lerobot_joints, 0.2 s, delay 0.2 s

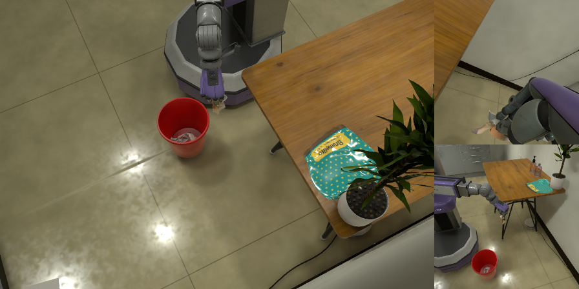R joints -64 91 40 3 -57 -5, 300 567 704, -3 -6 -100, 37 93 -6, 0, tips 16 40 123, 24 49 119, 6 49 124, -8 29 64, -17 31 56. Torso joints 405. Camera 586 1191 1907, -16 -36 -92, -90 44 -2
{"j1.pos": -63.9, "j2.pos": 90.8, "j3.pos": 40.3, "j4.pos": 3.3, "j5.pos": -57.4, "j6.pos": -5.0, "grip.pos": 0, "thumb_x.pos": 15.5, "thumb_y.pos": 39.8, "thumb_z.pos": 123.1, "index_x.pos": 23.9, "index_y.pos": 49.3, "index_z.pos": 119.5, "middle_x.pos": 6.5, "middle_y.pos": 49.3, "middle_z.pos": 123.9, "ring_x.pos": -7.7, "ring_y.pos": 28.5, "ring_z.pos": 64.3, "little_x.pos": -17.0, "little_y.pos": 31.0, "little_z.pos": 56.5, "t1.pos": 405.0}

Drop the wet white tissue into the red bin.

{"j1.pos": -57.4, "j2.pos": 81.3, "j3.pos": 20.0, "j4.pos": 10.4, "j5.pos": -48.0, "j6.pos": -16.3, "grip.pos": 0, "thumb_x.pos": 20.6, "thumb_y.pos": 75.0, "thumb_z.pos": 102.4, "index_x.pos": 19.0, "index_y.pos": 34.9, "index_z.pos": 112.7, "middle_x.pos": 4.0, "middle_y.pos": 30.4, "middle_z.pos": 112.2, "ring_x.pos": -7.8, "ring_y.pos": 28.6, "ring_z.pos": 63.1, "little_x.pos": -15.8, "little_y.pos": 30.7, "little_z.pos": 57.5, "t1.pos": 405.0}
